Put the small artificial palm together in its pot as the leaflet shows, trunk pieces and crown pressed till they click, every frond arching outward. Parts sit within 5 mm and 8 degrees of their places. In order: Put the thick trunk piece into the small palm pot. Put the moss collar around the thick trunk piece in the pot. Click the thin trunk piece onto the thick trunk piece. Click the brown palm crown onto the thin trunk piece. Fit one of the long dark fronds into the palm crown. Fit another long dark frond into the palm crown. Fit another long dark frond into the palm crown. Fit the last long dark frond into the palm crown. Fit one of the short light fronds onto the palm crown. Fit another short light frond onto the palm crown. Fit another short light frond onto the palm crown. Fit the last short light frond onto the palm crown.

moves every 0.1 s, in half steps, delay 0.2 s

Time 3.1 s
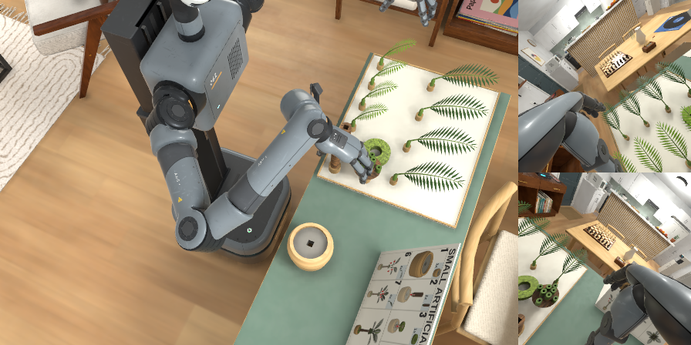C564 R530777391499600500592501460096t517487622i529606624m506607625r482607621e447762344 L575763492500600501409500541096t517513622i529394624m506393625r482393621e514759571

hold
R500498500 L500498500
R500490500e500490500 L500490500e500490500
R500482500e500480500 L500480500e500480500
R498472500e500472500 L498472500e500472502
R498464500e502468500 L498464500e502466500
R500458500e504464502 L500458500e504464498
R500458500e502460500 L500458500e504460500
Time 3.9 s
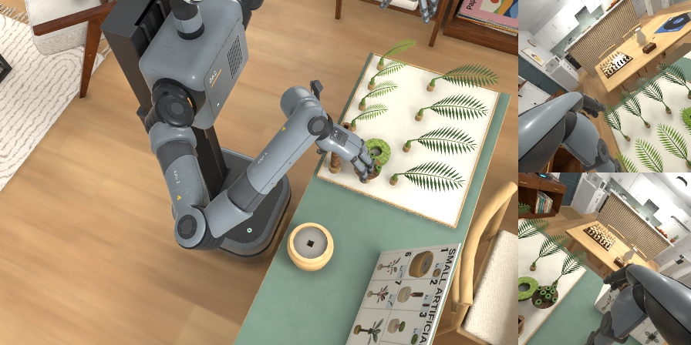C564 R530773391499600500592501460096t517487622i529606624m506607625r482607621e447759344 L575759492500600501409499541096t517513622i529394624m506393625r482393621e514755571

R500458500e500458500 L500458500e500458500
R500458500e500458500 L500458500e500460500
R500458500e500460500 L500458500e500460500
R500458500e500458500 L500460500e500458500
R500456500e500456500 L500456500e500456500
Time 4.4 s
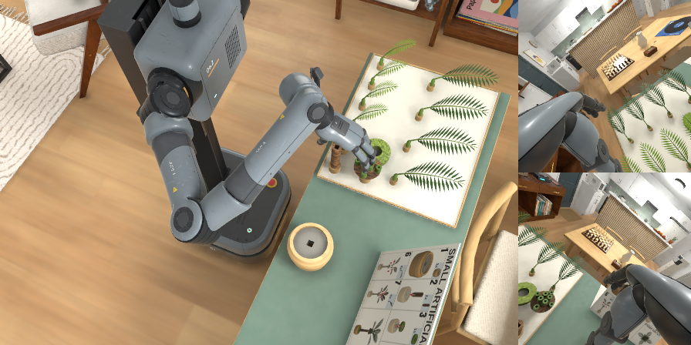C564 R530761391499600500592501460096t517487622i529606624m506607625r482607621e448748344 L575747492500600501409500541096t517513622i529394624m506393625r482393621e515744571

R500456500e500454500 L498454500e500456500
R498458500e500460500 L498458500e500460500
R498464500e500464500 L500466500e500464502
R500466500e500466500 L500466500e500466500
R500464500e500464500 L500464500e500464500
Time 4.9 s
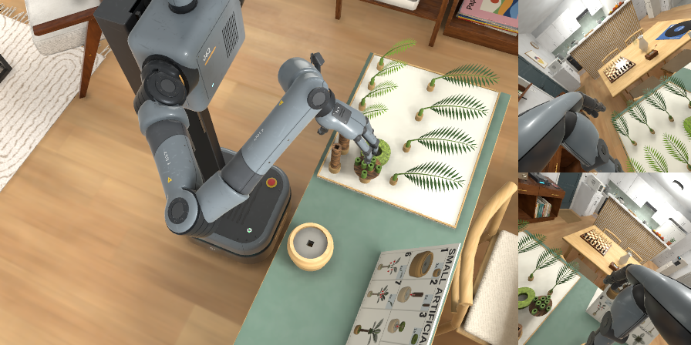C564 R530749391499600500592501460096t517487622i529606624m506607625r482607621e448736344 L575736492500600501409500541096t517513622i529394624m506393625r482393621e515733571

R500462500e500464500 L500462500e500464500
R500462500e500462500 L500462500e500462500
R500460500e500460500 L500460500e500460500
R500462500e500460500 L500462500e500460502
R500460500e500460500 L500460500e500460500
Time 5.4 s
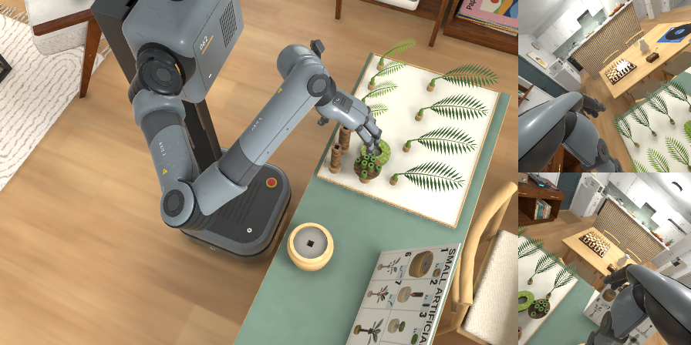C564 R530739391499600500592501460096t517487622i529606624m506607625r482607621e448726344 L575726492500600501409500541096t517513622i529394624m506393625r482393621e515723571

R500460500e500460500 L500460500e500460500
R500460500e500460500 L500460500e500460500
R498462500e500460500 L498462500e500460502
R498464500e498464500 L498464500e500464500
R500460500e500460500 L500458500e500462500
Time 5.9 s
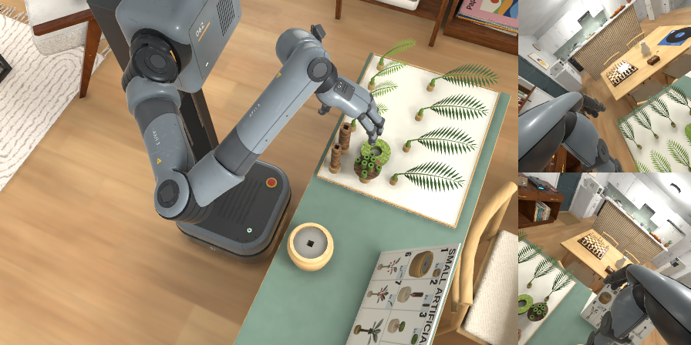C564 R530728391499600500592501460096t517487622i529606624m506607625r482607621e448715344 L576715492500600501409499541096t517513622i529394624m506393625r482393621e515712571

R500462500e500462500 L500462500e500462500
R500464500e500466500 L500466500e500464500
R500464502e500464500 L500464500e498462502
R500466500e498460500 L500466500e498462502
R498476500e496468500 L498474500e498470502
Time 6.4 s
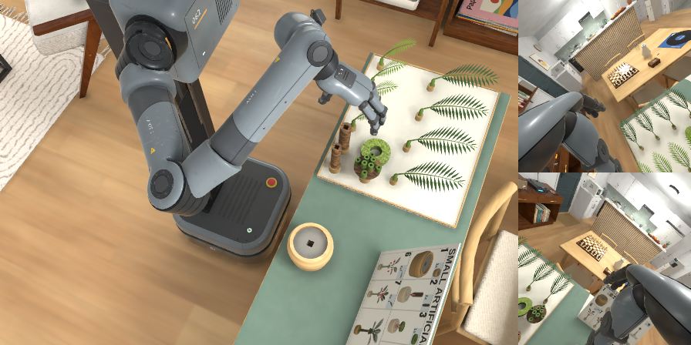C564 R530718391499600500592501460096t517487622i529606624m506607625r482607621e448705344 L575705492500600501409499541096t517513622i529394624m506393625r482393621e515701571

R498484500e498480500 L498482500e500478502
hold
R500498500
hold
hold
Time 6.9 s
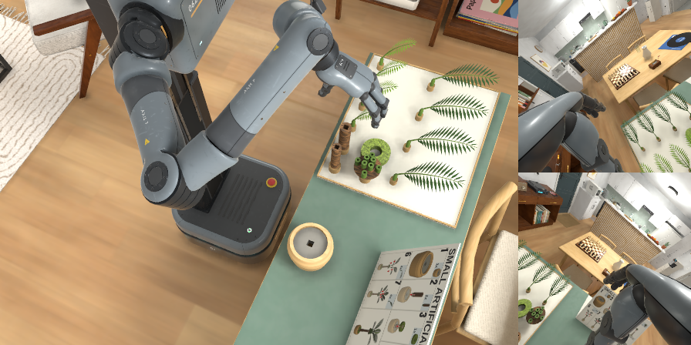C564 R530712391499600500592501460096t517487622i529606624m506607625r482607621e447698344 L575699492500600501409500541096t517513622i529394623m506393625r482393621e514694571

hold
hold
B501500495
B503500484
B506500470
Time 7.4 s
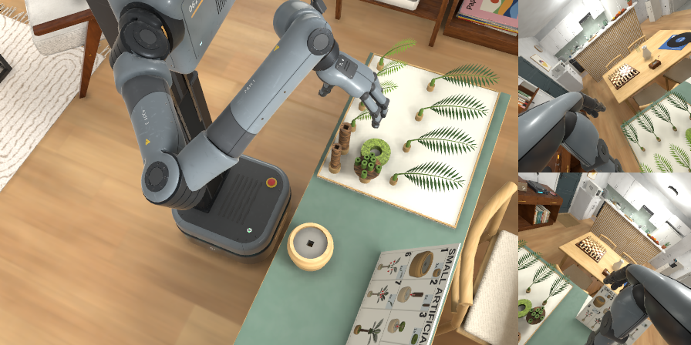C564 R530712391499600500592501460096t517487622i529606623m506607625r482607621e447698344 L575699492500600501409499541096t517513622i529394623m506393625r482393621e514695571

L502500494 B508500458
R500502492 L503500490 B509500448
B511499440
B513499433
R496498498 L496498498 B514499428
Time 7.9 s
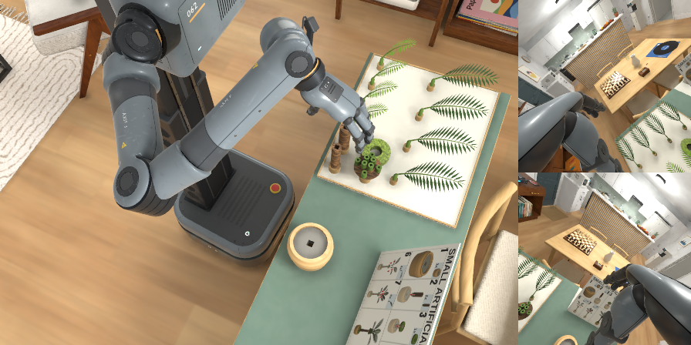C564 R521712376499600500585501447096t517487622i529606623m506607625r482607621e435698341 L580699469500600501415499553096t517513622i529394624m506393625r482393621e528694559

B515499424
B515499422
B515499423
B514499426
L498498500 B513499430
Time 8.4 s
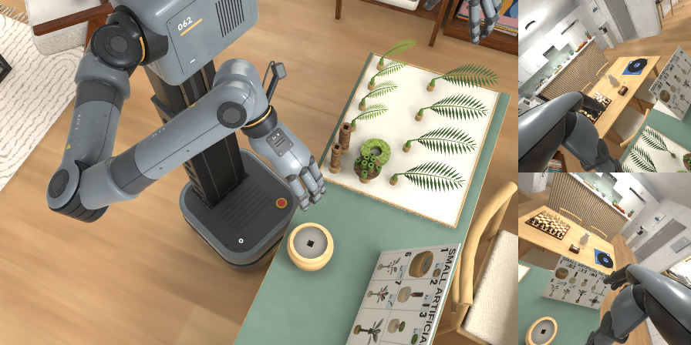C564 R497712350499600501567501426096t517487622i529606623m506607625r482607621e405698340 L580699422500600501433499574096t517513622i529394623m506393625r482393621e555694524

B512499437
B511499446
B509499456
L502500504 B507499466
R504498504 L504500506 B504500478
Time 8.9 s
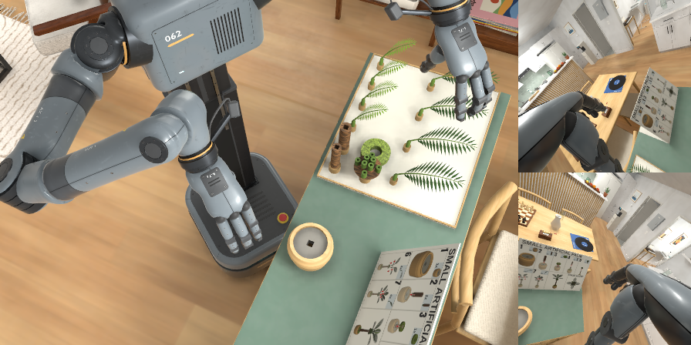C564 R471712333500600501547501412096t517487622i529606623m506607625r482607621e379698346 L569699383500600501453499588096t517513622i529394623m506393625r482393621e570694487

B502500491
R504498504
L502498506
hold
hold
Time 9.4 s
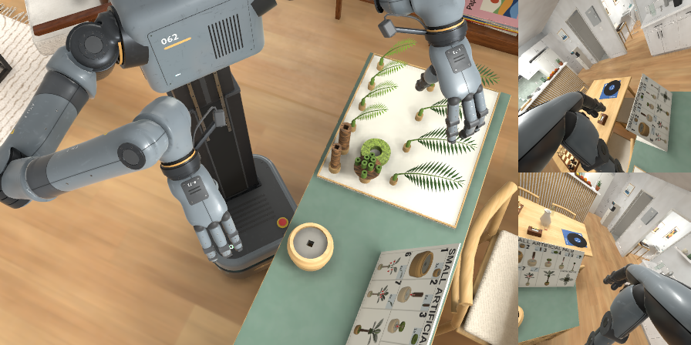C564 R466712330500600501543501409096t517487622i529606623m506607625r482607621e372698349 L566699376500600501458499591096t517513622i529394623m506393625r482393621e572694475

hold
hold
hold
R500500502
hold
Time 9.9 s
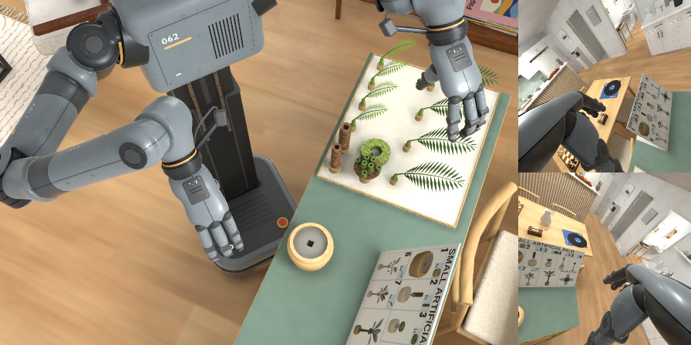C564 R466712330500600501543501410096t517487622i529606624m506607625r482607621e372698349 L566699376500600501458499591096t517513622i529394623m506393625r482393621e572694476

hold
hold
Lr501516502
Lr504543493
Lr505562466
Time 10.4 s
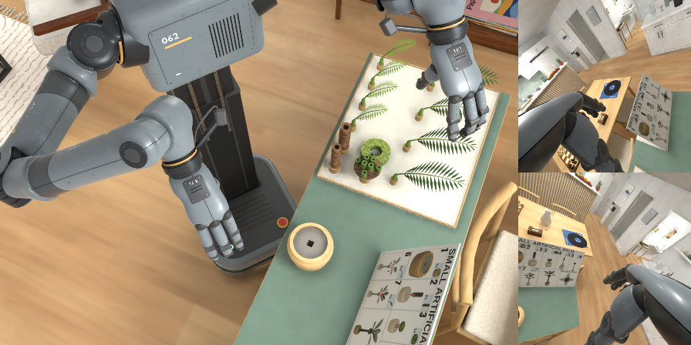C564 R466712330500600501543501410096t517487622i529606623m506607625r482607621e372698349 L566699376500600501458500591096t517513622i529394623m506393625r482393621e572694476

Lr503549449
Lr501524457
Lr500505479
Lr500501493
R498500500 L500502500t500499501i500501501m500502500r500500495
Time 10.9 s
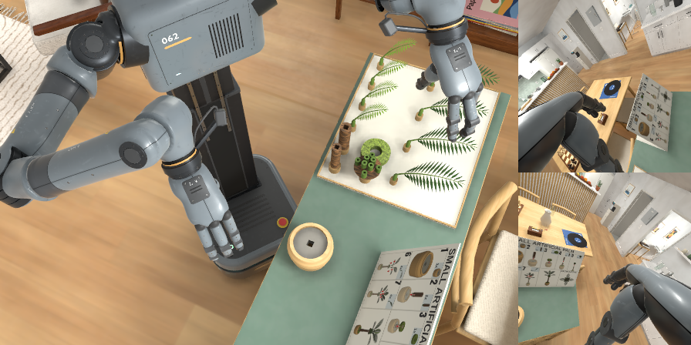C564 R466712330500600501543501410096t517487622i529606623m506607625r482607621e372698349 L566699376500600501458500591096t517513622i529394623m506393625r487460573e572694476

R478498497 L500518492498502498500t500493502i499507501m500507500
R452498495 L501540484498506494500t500489502i499511501m500512500
R430498494 L499566476497510490500t500490501i499514500m500512500
R414500493 L498586472493514488500t500489500i499512500m500512500
R404500491e408482569 L495596476491518485500t500490500i500505500m500506500
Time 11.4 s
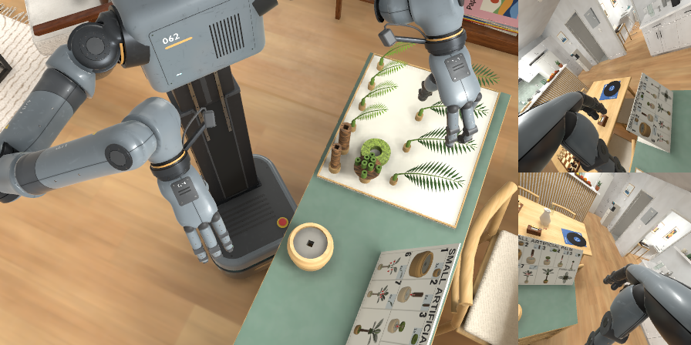C564 R459712329500600501543501410096t517487622i529606623m506607625r482607621e367697351 L567705373503600500461502592086t517505624i528403625m506402625r487460567e572696476

R402500492e411478583 L497598484491520485500t500496500i500504500m500505500
R410498493e425484582 L496592492491522487500t500498500i500501500m500501500
R418498493e446510567 L494590498491524489500
R418500493 L490590503488526491500t500497500i500502500m500502500
R412500491 L485590509490528491500t500488500i499507500m500506499r500499498
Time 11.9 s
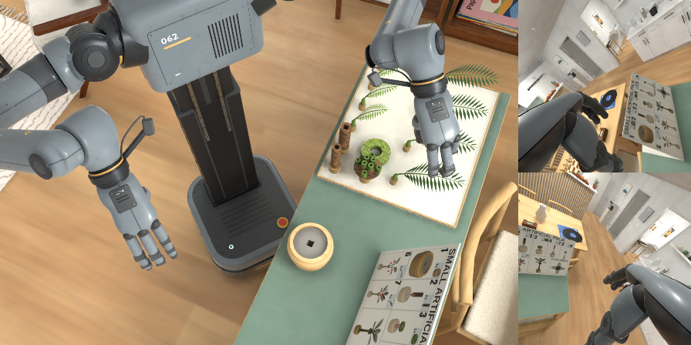C564 R434712327500600500543500410096t517487622i529606623m506607625r482607621e344693371 L566730368515598490479513597067t517496624i527413625m506411625r487460567e570708482

R408502489 L481588515492532492500t500501500i500501500m500501500r500500499
R408502491 L479582521492534492500t500501500m500501500r500500501
R424502494 L478578531494536492500r500500501
R444502495 L476574543496540492500r500500501
R470502496 L473570551498544494500
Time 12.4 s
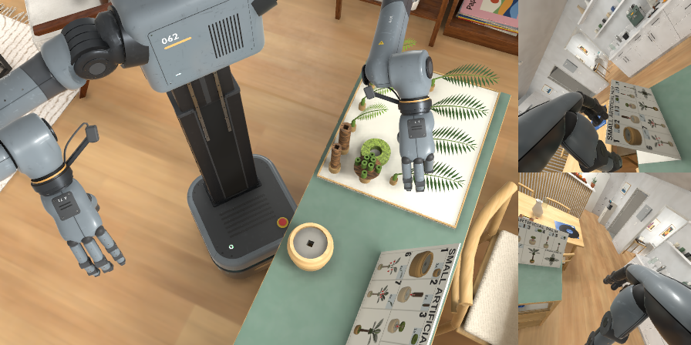C564 R411712324501600500543500410096t517487622i529606623m506607625r482607621e336709385 L562754371518596478509521597062t517493624i527415625m506414624r487460566e564717494

R490502497 L473566555500546494500e507412522
L471560556504546496500e516386501
L469554558506544496500e513390485
L471550560508542496500e500452496
L468550570512548497500e489524523
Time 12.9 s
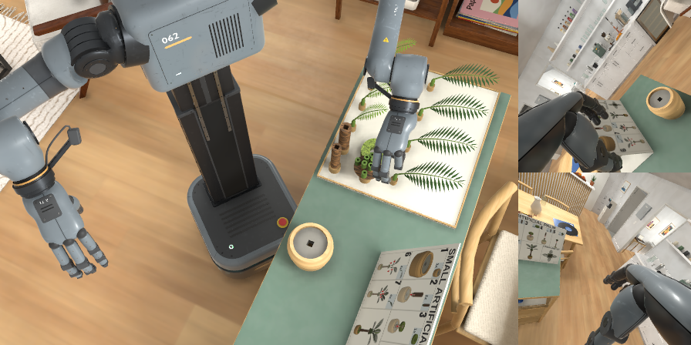C564 R405712324500600500543501410096t517487622i529606623m506607625r482607621e335713389 L554772386513595471550519585063t517493624i527414625m506414624r487460567e563700502

L465548582514554497500e480550535
L465544588514556499500e482538527
R502498504 L469542592518556499500e491516510
L473540593520558499500e498506502
L475538591520558499500e504494494
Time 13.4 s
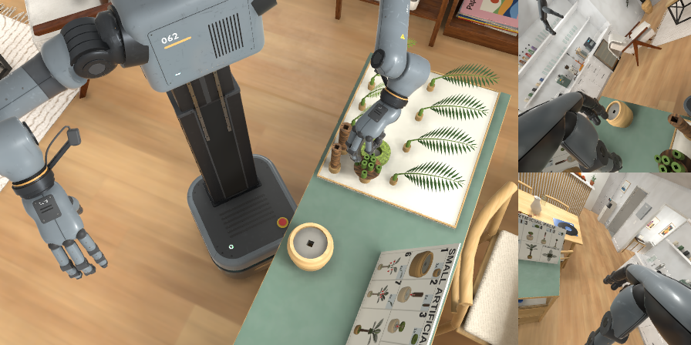C564 R405712324500600501543501410096t517487622i529606623m506607625r482607621e335713389 L544787409503598478586508550063t517493624i527414625m506414624r487460567e559701507

L477538589520556499500
L481538583520554497500
L488536573518552495500
L491532560514546495500
L494526542510536497500
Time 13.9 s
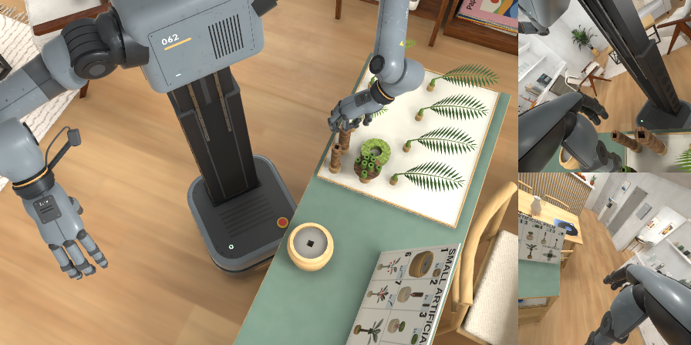C564 R405712324500600501543501410096t517487622i529606623m506607625r482607621e335713388 L539796431498600493600502506063t517493624i527414625m506414624r487460567e560701506

L497524524506524496500
L498528508504512496500
L498526500
L498514500
L500504500500500500500
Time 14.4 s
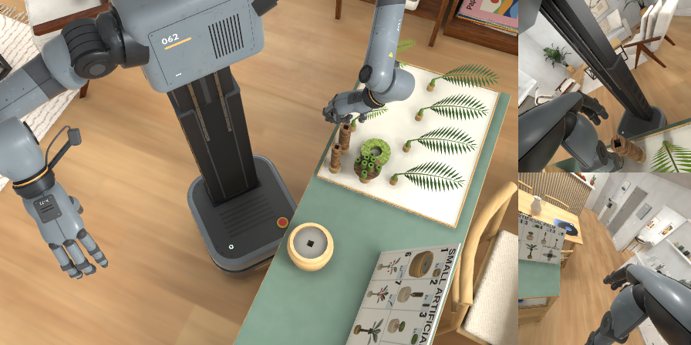C564 R405712324500600501543501410096t517487622i529606623m506607625r482607621e335713388 L537804438501600499598499482063t517493624i527414625m506414624r487460567e561706503

hold
hold
L502522498i500501500
L504546496t500495500i500503500m500503500r500500499
L504556496t500499500i500502500m500502500r500499500
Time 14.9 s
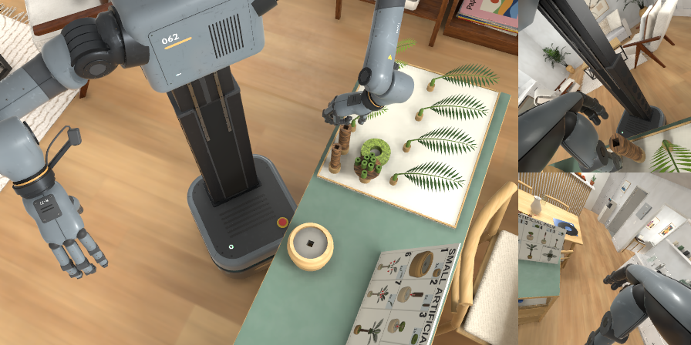C564 R405712324500600501543501410096t517487622i529606623m506607625r482607621e335713388 L537807438501600500598499482063t517493624i527414625m506414624r487460567e561710503

L500554498498500500500t500496500i500503500m500502500r500500499
L498544500t500500499i500500501r500500501
L498532500i500499500
L498516500t500501500i500499500
hold
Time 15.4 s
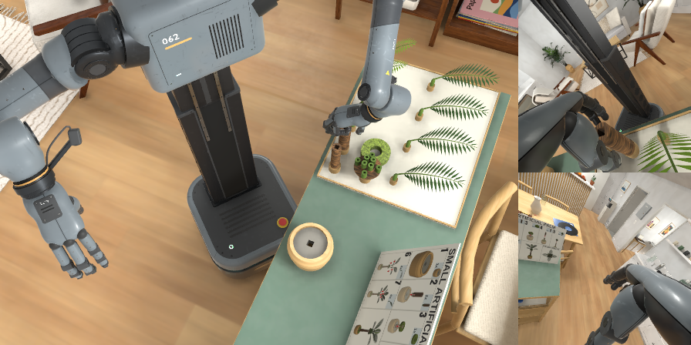C564 R406712324500600501543501410096t517487622i529606623m506607625r482607621e335713388 L538820438500600499598499482057t517490623i527416625m506416624r487460567e559720502

hold
Lt500496500i500503500m500503500
Lt500491500i499508500m500508500
L500500500t500488500i499512500m500512500
Lt500489500i499512500m500512500
Lt500490500i499512500m500512500
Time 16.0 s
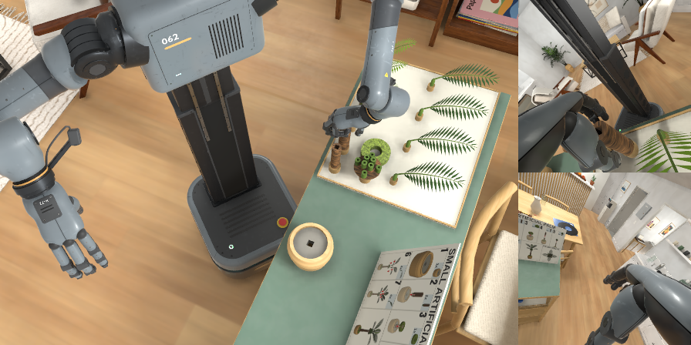C564 R405712324500600501543501410096t517487622i529606623m506607625r482607621e335713388 L538821438501600499598499482052t517488624i527419625m506419625r487460567e558721501

Lt500491500i499506500m500505500
Lt500497500i500505500m500505500
Lt500498499i500503499m500501499r500500499
Lt501490497i500506498m500505498r500500497
Lt502482495i499509497m500507497
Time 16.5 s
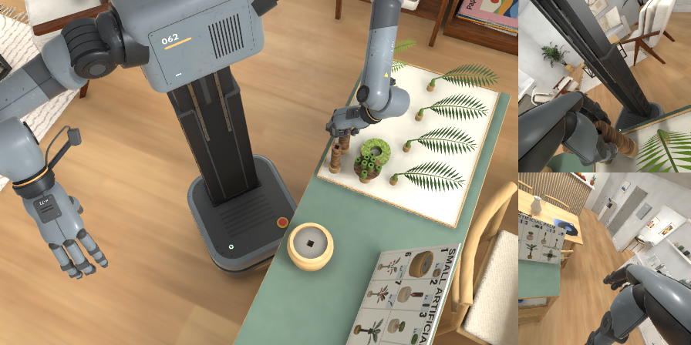C564 R405712324500600501543501410096t517487622i529606623m506607625r482607621e335713388 L538821438501600499598499482028t517476624i525432625m506432625r487460567e558721501

Lt502481495m500507497r500500497
Lt502481495i499511497m500509497r500500497
Lr500500497
Lr500500497
Lr500500497
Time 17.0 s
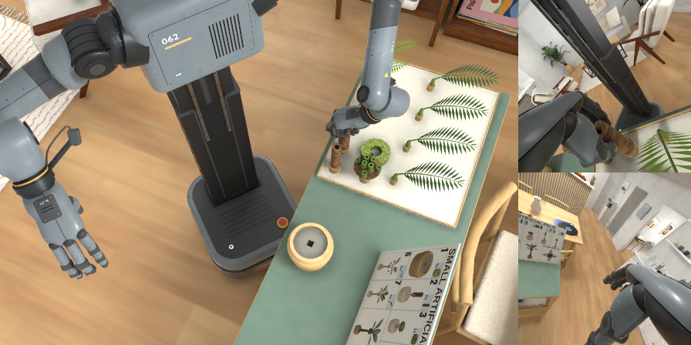C564 R405712324500600501543501410096t517487622i529606623m506607625r482607621e335713388 L538821438501600499598499482025t517475623i525433624m506434624r487460563e558721501

hold
L500494500r500499497
L500490500
L500488500
L500488500r500499499
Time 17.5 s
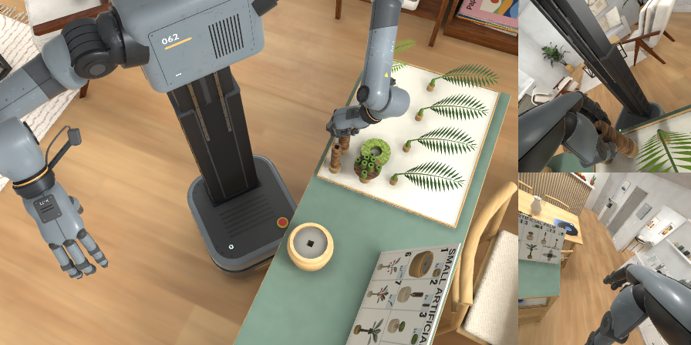C564 R405712324500600501543501410096t517487622i529606623m506607625r482607621e335713388 L538821438501600499598499482025t517475623i525433624m506434624r487459559e558721501

L500488502
L500488502
L500488500
L500490500
L500490500
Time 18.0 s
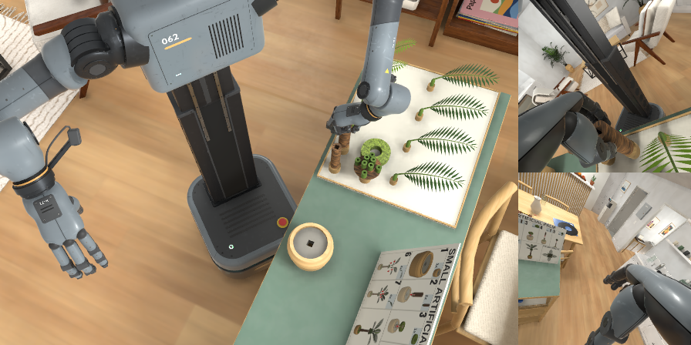C564 R405712324500600501543501410096t517487622i529606623m506607625r482607621e335713388 L538817438501600499598499482025t517475623i525433624m506434624r487458557e559718502

L498490500
L498488500
L500490500
L500494500
hold
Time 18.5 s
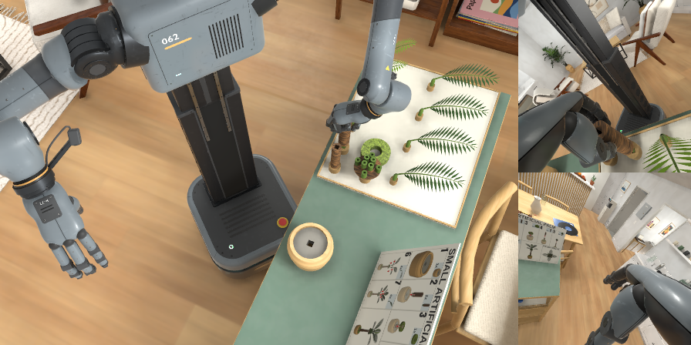C564 R405712324500600501543501410096t517487622i529606623m506607625r482607621e335713388 L537815438501600499598499482025t517475623i525433624m506434624r487458557e560716502

hold
L502486496502500498500
L506474492502498494500
L517472483503494482500
L530476474504492470500
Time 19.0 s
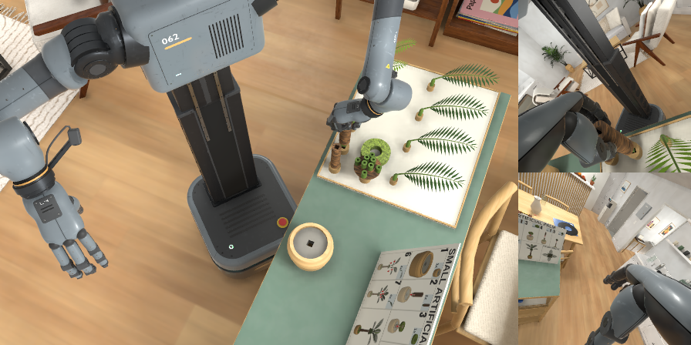C564 R405712324500600501543501410096t517487622i529606623m506607625r482607621e335713388 L538812437502600500598498482025t517475623i525433624m506434624r487458557e560715502

L542474466500486462500
L554472463498480458500
L555472455492476458500
L549476449484474459500
L536478436476474469500
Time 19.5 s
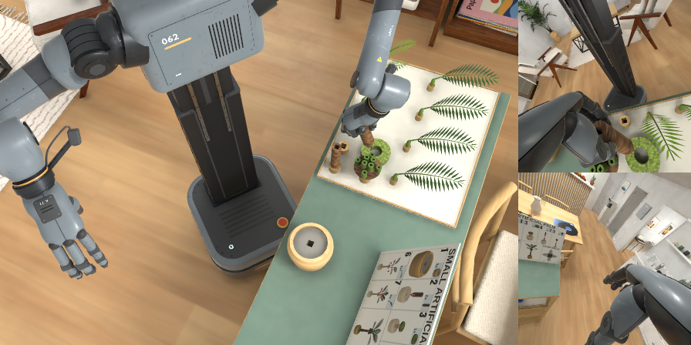C564 R405712324500600501543501410096t517487622i529606623m506607625r482607621e335713388 L550804429533594503594467495025t517475623i525433624m506434624r487458557e563709500

L520482423465476478500
L501484418459478488500
L485488417454480497500
L471492416453484509500
L462498420453490515500
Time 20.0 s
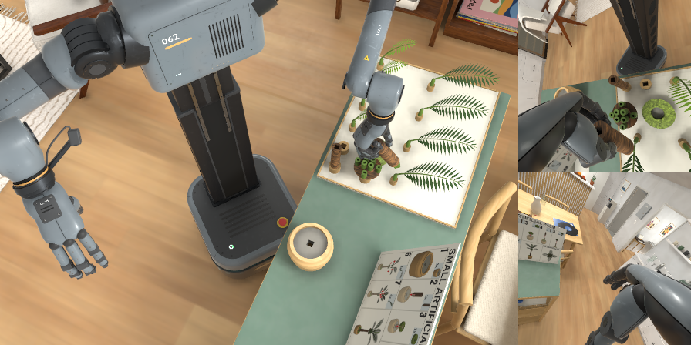C564 R405712324500600501543501410096t517487622i529606623m506607625r482607621e335713388 L557799409553584489583452529025t517475623i525433624m506434624r487458557e562713500

L456498425457494522500
L454498429460500526500
L454494431464506526500
L452494435470512528500e499522476
L451492441478518529500e516506461
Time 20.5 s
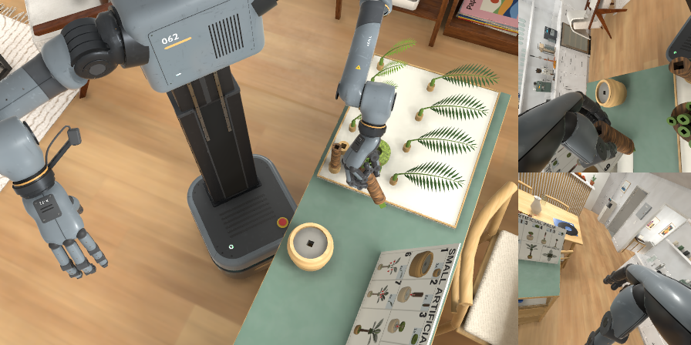C564 R405712324500600501543501410096t517487622i529606623m506607625r482607621e335713388 L546798387540582459586483548025t517475623i525433624m506434624r487458557e555728501

L453490447482522529500e527496451
L453488451488526527500
L453488453497530524500
L450486455505532520500
L448484457509534519500
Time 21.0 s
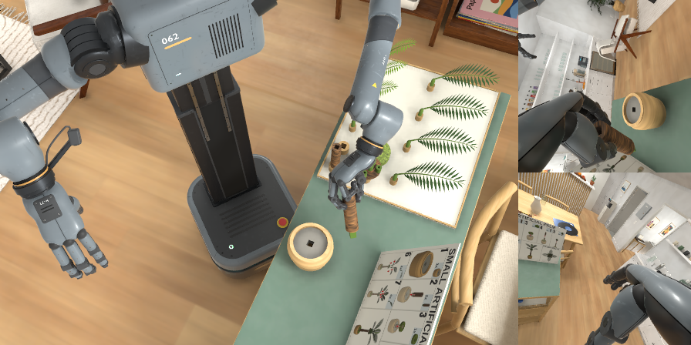C564 R405712324500600501543501410096t517487622i529606623m506607625r482607621e335713389 L532795372509581442594512532025t517475623i525433624m506435624r487458557e559730491

L448484459515536513500
L448486463524538507500
L448488463530536502500
L448490465534534494500
L452492471539532484500
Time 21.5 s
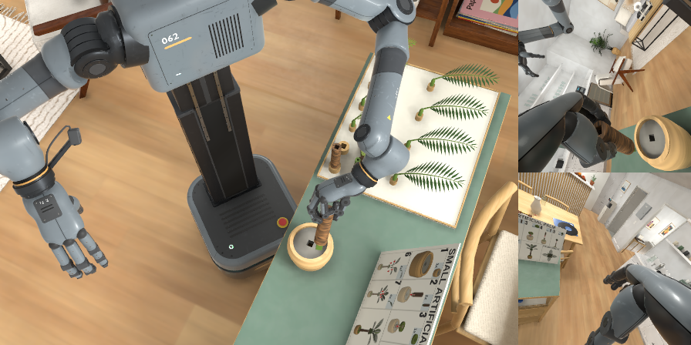C564 R405712324500600501543501410096t517487622i529606623m506607625r482607621e335713389 L517792361482588456598521503025t517475623i525433624m506435624r487458557e561736468

L459496478539530476500
L469502484536524472500
L478508491528516474500
L490516495515508483500
L496522502506502492500
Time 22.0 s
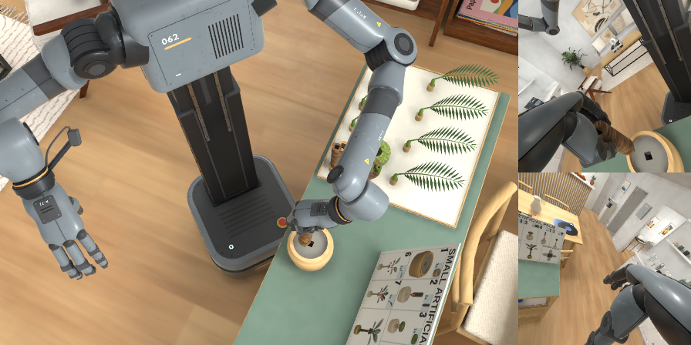C564 R405712324500600501543501410096t517487622i529606623m506607625r482607621e335713389 L507792355492599493598506481025t517475623i525433624m506435624r487458557e557734437

L500516504
hold
hold
hold
L510506503
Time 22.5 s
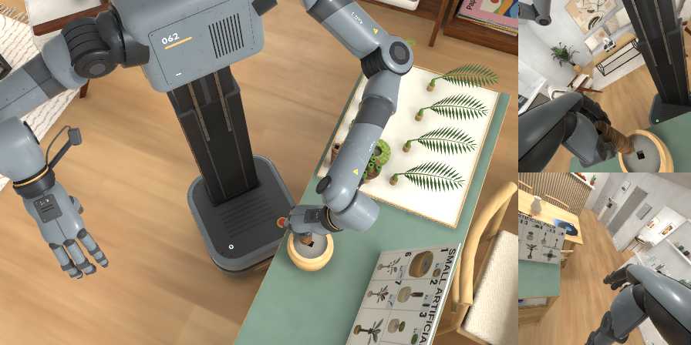C564 R406712324500600501543501410096t517487622i529606623m506607625r482607621e335713389 L506796356498600498598502480025t517475623i525433624m506435624r487458557e554733431

L518512505
L516514505
L508514502
L502516502
L500514500500500498500
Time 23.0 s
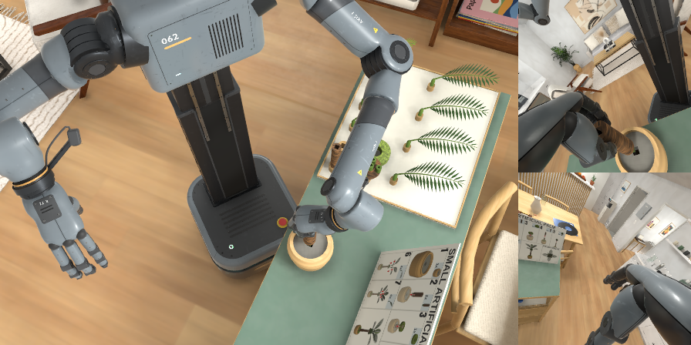C564 R405712324500600501543501410096t517487622i529606623m506607625r482607621e335713389 L509798356498600498598502480025t517475623i525433624m506435624r487458557e554734432

hold
hold
hold
hold
hold
L500500502
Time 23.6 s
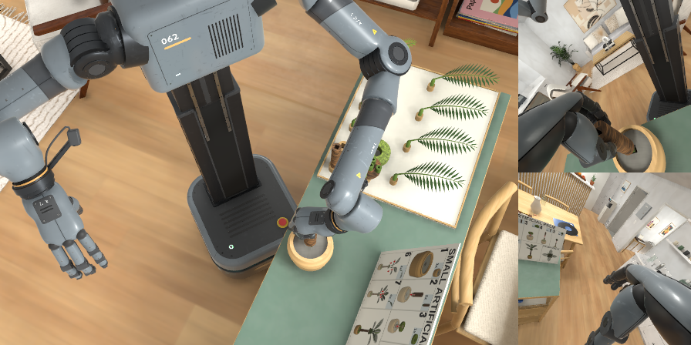C564 R405712324500600501543501410096t517487622i529606623m506607625r482607621e335713389 L509800356499600498598501480025t517475623i525433624m506435624r487458557e553735432

L500504502
L500508504
L498510502
L498512500
L500512500
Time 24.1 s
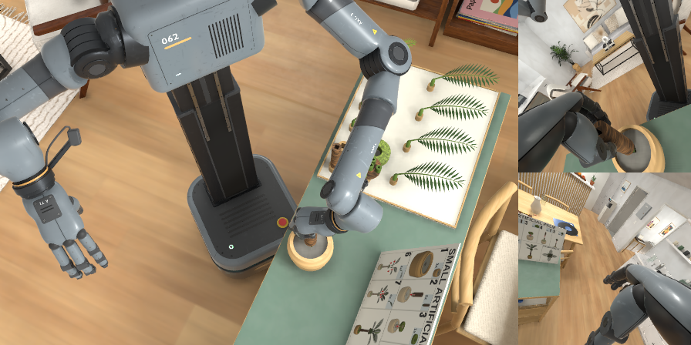C564 R405712324500600501543501410096t517487622i529606623m506607625r482607621e335713389 L509801357499600498598501480025t517475623i525433624m506435624r487458557e553735432

L500512502
L498510502
L498510502
L500510502
L500510500
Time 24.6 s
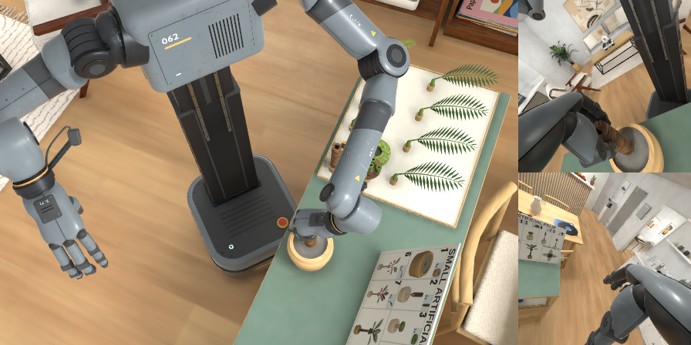C564 R405712324500600501543501410096t517487622i529606623m506607625r482607621e335713389 L509805357499600498598501480025t517475623i525433624m506435624r487458557e552736432

L500510500
L500510500
L502510502
L502510500
L502514500
